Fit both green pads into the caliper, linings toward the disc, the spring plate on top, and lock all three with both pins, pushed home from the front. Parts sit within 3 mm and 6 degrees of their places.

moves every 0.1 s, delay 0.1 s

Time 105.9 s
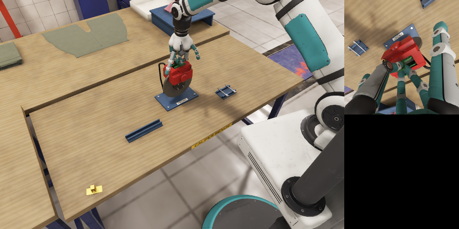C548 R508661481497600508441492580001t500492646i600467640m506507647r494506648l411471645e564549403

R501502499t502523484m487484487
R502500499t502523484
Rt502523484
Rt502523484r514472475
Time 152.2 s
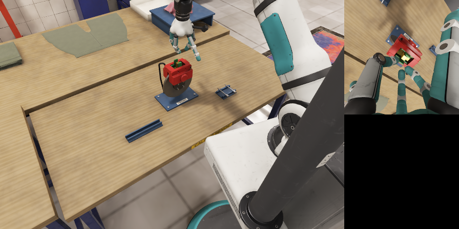C548 R510647485498600504405499468021t500476646i612463630m509513647r491513647l387463629e552544398

hold
hold
hold
Rt500489500i504499496m504505500r496505500l496499496
Rl503501503
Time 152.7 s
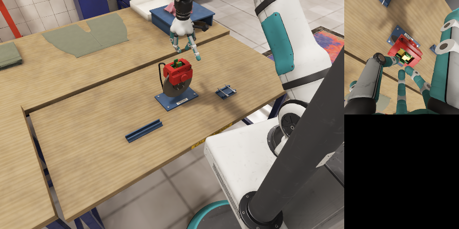C548 R510646485498600505405500469021t500476646i612463630m509513647r491513647l387463629e552543397

Rt500492500i504499495m504505500r493510504l512504510
Ri503499497m504505499r492511504l512504510
Ri503499497m504505499r492512504l512504509
Ri504499496m504505499r491512503l513504508
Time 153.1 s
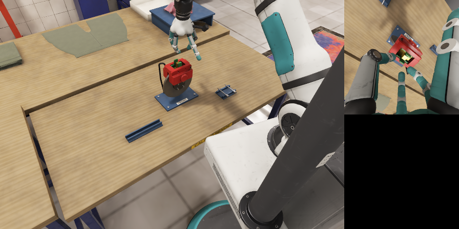C548 R510646485498600505405500469040t500465646i615463627m513519646r484522650l395466636e552543397

Ri502499498m505506500r491512502l513504508
Rm505506501r491512502l513504507
Rr491512501l514504506
Ri499500501r491512500l514504506
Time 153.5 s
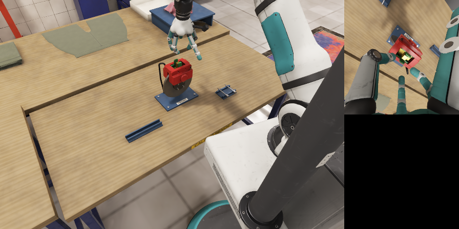C548 R510646485498600505405500469058t500465646i618462624m518525646r474536653l410471645e552543397

Rr491512499l514505505
Ri499501501r491512499l514505504
R503499500m500501500r491512498l514505503
R512499500500502500500i499501501r491512497l515505503
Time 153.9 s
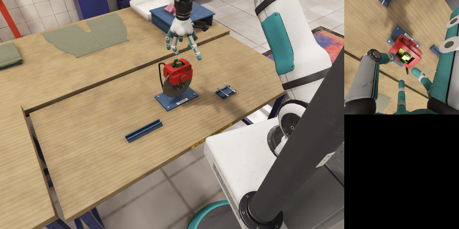C548 R510646485498600505405500469072t500465646i617462625m520527647r463551653l427476652e552543397

R524499500501504500500i497501503r491512497l515505502
R536499501501505500500i496501503r491512496l513504501
R544499501501506500500r492512495l509503500
R547501501502507500500i498500502r492512494l506502499
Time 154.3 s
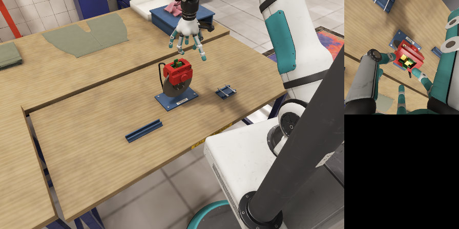C548 R519646486498600506404500473084t500465646i614463627m520528647r452566650l444482655e556541397

R547503501502507501500r492512494l505502499
R545507501502508501500r492511493l505502499
R543512502502509502500r492510493l505502499
R540519501502509502500r494509493l505501499
